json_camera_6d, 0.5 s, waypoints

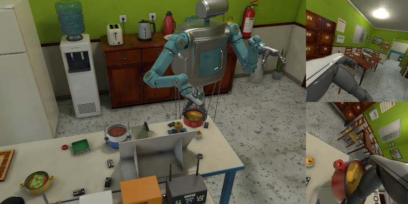R 236 83 1428, -12 96 25, 92 20 -34, 96, tips 15 -17 120, 22 112 119, 4 111 123. L 735 -234 1509, -17 88 -44, -94 -2 33, 96, tips 15 12 123, 21 -106 124, 4 -106 125. Base. Camera 1097, -2 -84 -54
{"right": {"position": [0.236, 0.083, 1.428], "rotation": [0.375, -0.193, 0.907, 0.920, 0.200, -0.338], "gripper": 0.096, "thumb": [0.015, -0.017, 0.120], "index": [0.022, 0.112, 0.119], "middle": [0.004, 0.111, 0.123]}, "left": {"position": [0.735, -0.234, 1.509], "rotation": [-0.280, -0.472, -0.836, -0.944, -0.023, 0.329], "gripper": 0.096, "thumb": [0.015, 0.012, 0.123], "index": [0.021, -0.106, 0.124], "middle": [0.004, -0.106, 0.125]}, "base": [0.000, 0.000, 0.000]}

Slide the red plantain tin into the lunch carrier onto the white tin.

{"right": {"position": [0.111, 0.072, 1.437], "rotation": [0.654, -0.097, 0.750, 0.722, 0.374, -0.581], "gripper": 0.096, "thumb": [0.011, 0.010, 0.124], "index": [0.020, 0.084, 0.125], "middle": [0.006, 0.086, 0.125]}, "left": {"position": [0.735, -0.236, 1.510], "rotation": [-0.280, -0.472, -0.836, -0.944, -0.021, 0.329], "gripper": 0.096, "thumb": [0.015, 0.012, 0.123], "index": [0.021, -0.106, 0.124], "middle": [0.004, -0.106, 0.125]}, "base": [0.000, 0.000, 0.000]}
